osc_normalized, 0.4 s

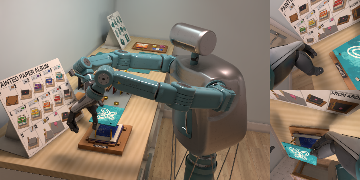R 600 72 120, -35 93 -11, 1 -12 -99, 0, tips 15 41 124, 21 52 125, 4 53 125. L 703 260 121, -19 6 -98, -93 30 20, 50, tips 15 -14 124, 21 -79 125, 4 -79 125. Base. Camera 933 1384 717, -32 -88 -35, -95 31 9

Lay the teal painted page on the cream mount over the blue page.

[-0.004, -0.012, -0.083, -0.043, 0.063, 0.033, 1.00, 0.000, 0.000, 0.000, 0.000, 0.000, 0.000, 0.000, 0.000, 0.000, 0.000, 0.000, 0.000, 0.000, 0.000, 0.000, -0.04, 0.000, 0.000, 0.000, 0.000, 0.000, 0.000, 0.000, 0.000, 0.000, 0.000, 0.000, 0.000]
